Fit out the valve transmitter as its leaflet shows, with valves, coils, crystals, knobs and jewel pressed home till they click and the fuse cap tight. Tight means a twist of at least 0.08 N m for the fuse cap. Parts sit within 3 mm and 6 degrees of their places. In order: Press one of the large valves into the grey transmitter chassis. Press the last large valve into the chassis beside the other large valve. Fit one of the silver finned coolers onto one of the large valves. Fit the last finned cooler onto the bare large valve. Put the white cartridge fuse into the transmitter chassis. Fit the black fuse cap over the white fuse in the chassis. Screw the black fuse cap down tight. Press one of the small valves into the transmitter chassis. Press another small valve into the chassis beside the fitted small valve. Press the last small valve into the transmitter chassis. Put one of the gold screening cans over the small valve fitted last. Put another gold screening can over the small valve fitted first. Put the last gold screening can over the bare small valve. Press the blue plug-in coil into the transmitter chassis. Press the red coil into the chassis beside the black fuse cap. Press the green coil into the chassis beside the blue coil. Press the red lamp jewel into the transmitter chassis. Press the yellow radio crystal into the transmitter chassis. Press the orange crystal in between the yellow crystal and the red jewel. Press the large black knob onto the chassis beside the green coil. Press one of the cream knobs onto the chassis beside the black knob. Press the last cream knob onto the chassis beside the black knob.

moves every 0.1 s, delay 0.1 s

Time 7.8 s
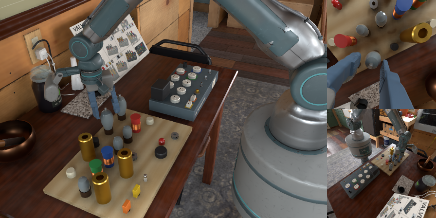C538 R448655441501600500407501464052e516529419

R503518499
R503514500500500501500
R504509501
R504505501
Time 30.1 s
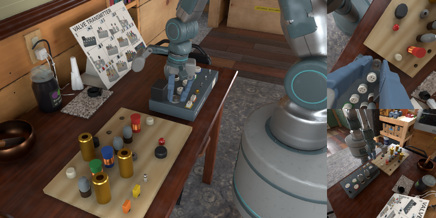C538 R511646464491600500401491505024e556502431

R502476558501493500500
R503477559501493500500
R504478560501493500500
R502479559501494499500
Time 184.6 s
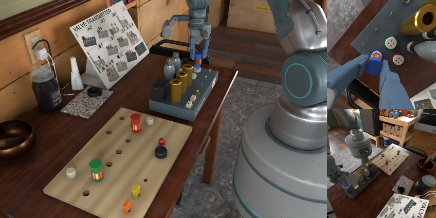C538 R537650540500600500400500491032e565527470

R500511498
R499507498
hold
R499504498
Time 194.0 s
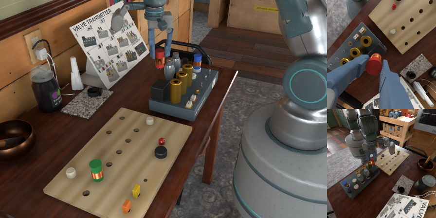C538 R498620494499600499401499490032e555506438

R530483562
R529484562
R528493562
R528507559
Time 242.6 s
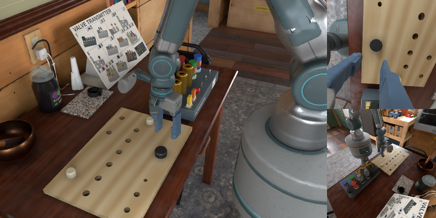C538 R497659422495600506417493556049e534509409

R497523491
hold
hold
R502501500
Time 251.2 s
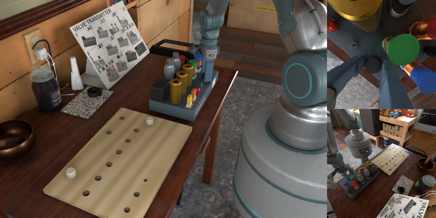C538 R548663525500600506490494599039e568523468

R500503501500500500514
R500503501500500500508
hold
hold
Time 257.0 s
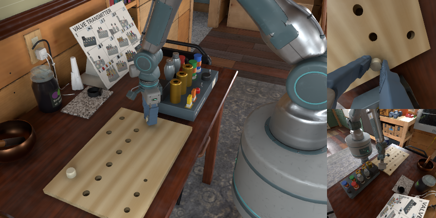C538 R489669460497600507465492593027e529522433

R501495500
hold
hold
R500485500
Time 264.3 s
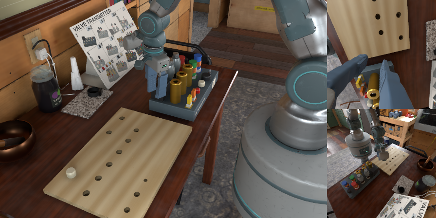C538 R488643457496600507440492579036e542507423

R455516449499494501500
R456515448499494501500
R455515450499495501500
R455516453499495501500
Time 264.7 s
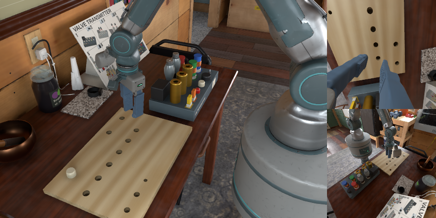C538 R469649437496600507433492574036e529514414

R455517452499495501500
R455517449499494501500
R455517449499494501500
R455516452499495501500
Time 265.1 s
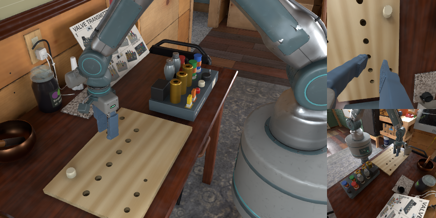C538 R450655417495600506428493569036e517524404

R456517456500495501500
R460518460500495501500
R471521470
R482521482499498502500
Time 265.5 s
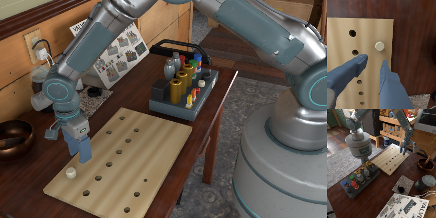C538 R433662400495600506424493564036e507537395

R492515492
hold
hold
hold
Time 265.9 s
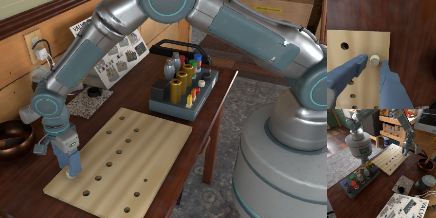C538 R429666397494600505423492563036e505540394

hold
hold
R501501501
R502500502
hold
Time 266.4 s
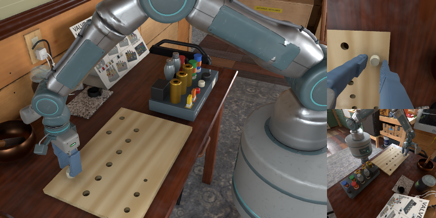C538 R429667397494600505423492563036e505540395

hold
hold
R501505498
R501509498500500499500
R502514499
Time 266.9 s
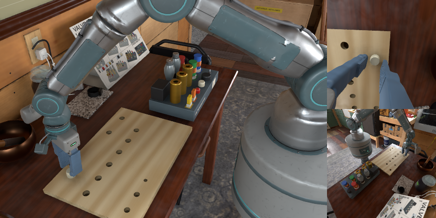C538 R430668397494600505423492563036e505541394

R502515501
R504512500
R503506499
R503501498
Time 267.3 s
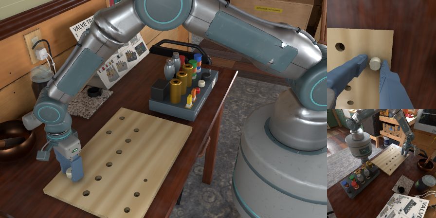C538 R430673397495600505423493563036e503544394

hold
hold
R501500500500500501464
hold
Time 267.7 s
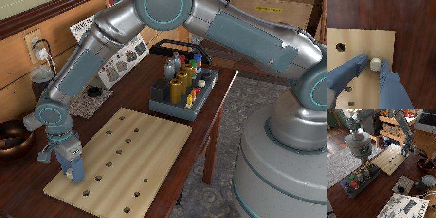C538 R430673396495600505423493563036e503544394

hold
hold
hold
R500496501
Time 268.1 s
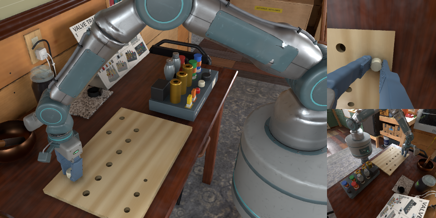C538 R430673396494600505423492563026e504544394

R500492501
R501488501
R502488500
R502492500
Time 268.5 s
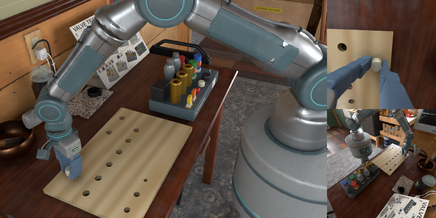C538 R430669397494600505423492563026e505541394

hold
hold
R501500500
hold
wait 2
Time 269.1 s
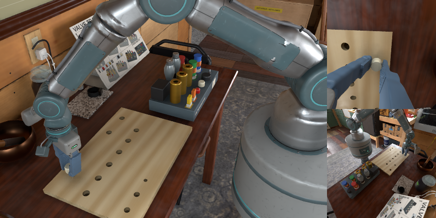C538 R430668396494600505423492563026e505540394

R501499500
hold
hold
hold
R502486500
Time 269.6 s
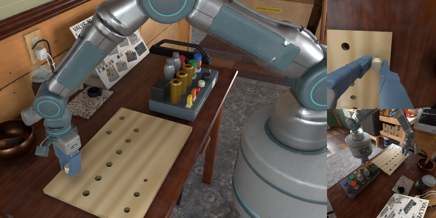C538 R430668396494600505423492563026e505540394

R504472502
R513460513500499500500
R524461526500498500500
R534469539500498500500
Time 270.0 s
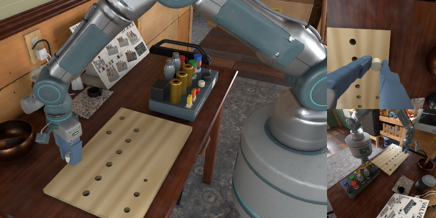C538 R435654401493600505422491562026e513529397

R542481547500498499500
R545490551500498499500
R546492551500497499500
R546492550
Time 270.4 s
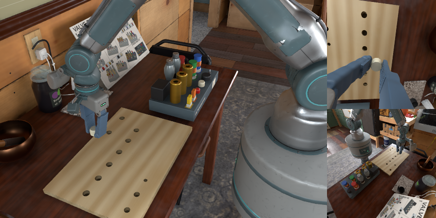C538 R452648421493600504420492559026e524517407

R546492550501498499500
R546492551501497499500
R547492551501497500500
R546491551501497500500
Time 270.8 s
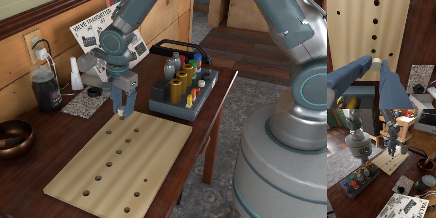C538 R471644442493600504418492556026e535510417

R545490551
R544490551500498499500
R544490551500497499500
R543491551501497499500
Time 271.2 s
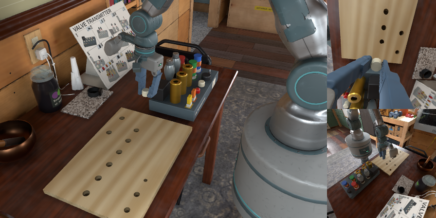C538 R489640462492600504416492553026e547505426

R542492551501497499500
R541493550501498499500
R541493551501498499500
R542493551501497499500
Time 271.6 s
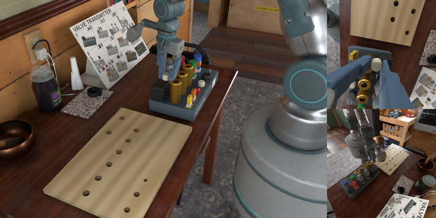C538 R506636483493600504414492550026e557503434

R543492550
R544492549501498499500
R545492549501497499500
R545493551
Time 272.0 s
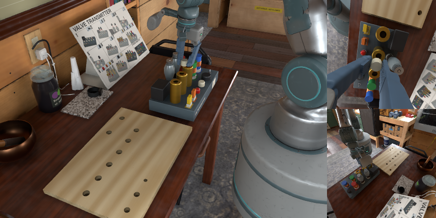C538 R524633503493600504412492546026e566504442

R545494552500498499500
R545496551500497499500
R545500549
R540512545501498500500
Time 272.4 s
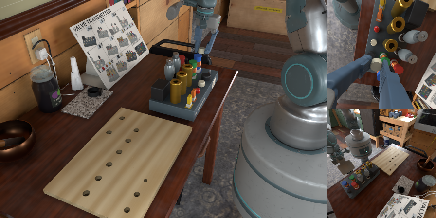C538 R543631524493600503410492543026e574508452

R533528539501498499500
R519546525
R508556512
R501552503
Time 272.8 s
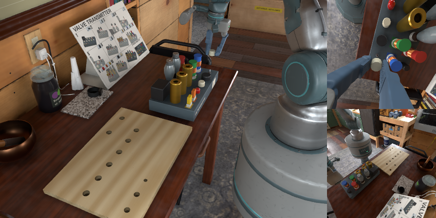C538 R553647535493600502409493541026e575519466

R499539501
R498521500
R499508499
hold
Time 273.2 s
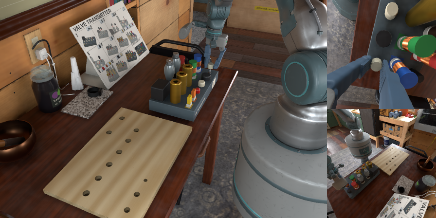C538 R552657536494600503409493541026e574525471

hold
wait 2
R499501499
R499501498
hold
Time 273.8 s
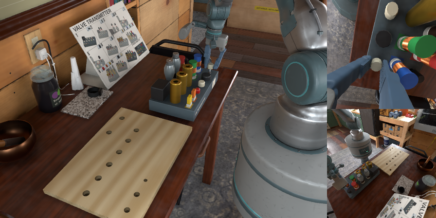C538 R552658536494600503409493541026e574525471

hold
R500500499
hold
R500502499
R501503500
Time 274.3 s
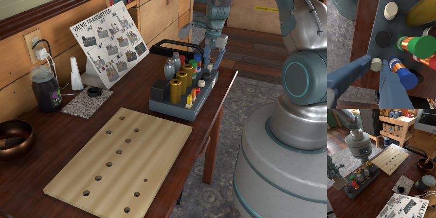C538 R552658536494600503409493541026e574525471

R501505500
R500506499
R500506498
hold
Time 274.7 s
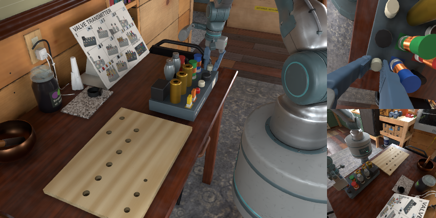C538 R552660536494600503409493541026e573526472

hold
hold
R500505499
R500509499
R500511498
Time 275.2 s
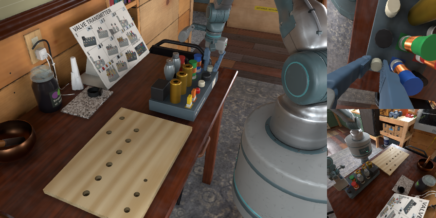C538 R552662536494600503409493541026e573527473

R500508498
R500505499
R500504498
hold
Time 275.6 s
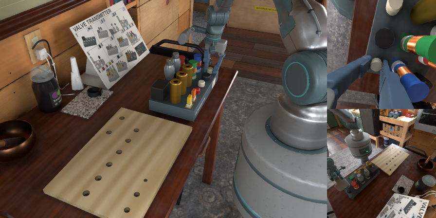C538 R552663536494600503409493541026e573528474

hold
R499503499
R498503499500500500514
R498503499500500500507
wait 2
R501497499
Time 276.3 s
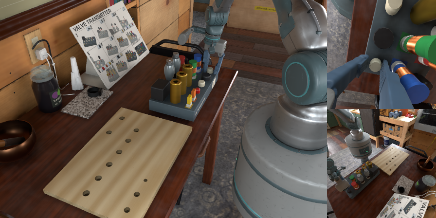C538 R551664536494600503409493541033e572529474

R503484498
R504470497
R505455489
R506446480499500499537
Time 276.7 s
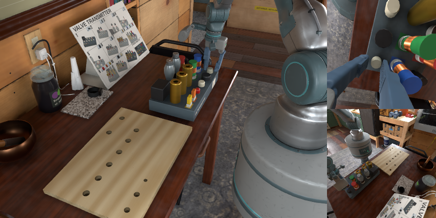C538 R553656535494600503409493541033e575521468

R508441471499500498500
R511442466499500497500
R512446461498500497500
R512452460498500497500
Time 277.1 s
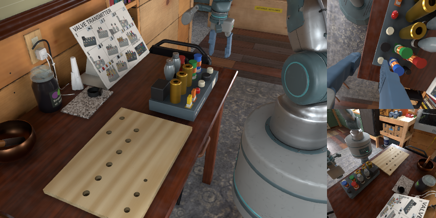C538 R556632524496600503409495542070e579505450

R512461466498500497500
R511471476498500497500
R507484487
hold
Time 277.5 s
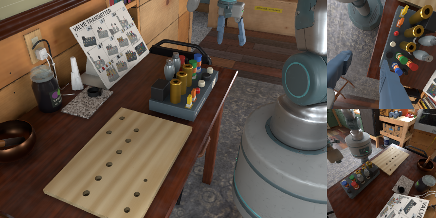C538 R561617512500600501409499542070e582498437

hold
hold
hold
hold
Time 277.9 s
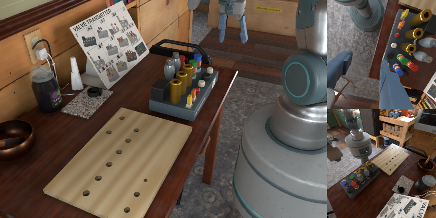C538 R561617511500600500409500542070e582498437

hold
hold
hold
hold
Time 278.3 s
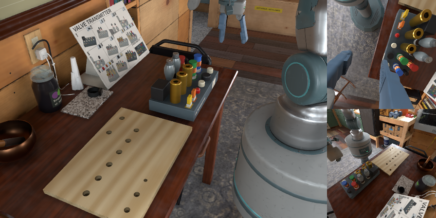C538 R561616511500600500409500542070e582498437

hold
hold
hold
hold
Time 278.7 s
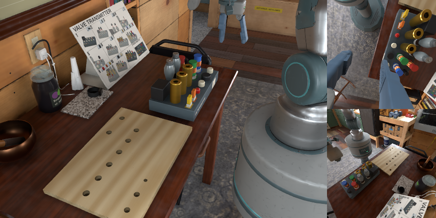C538 R561616511500600500409500542070e582498437

done
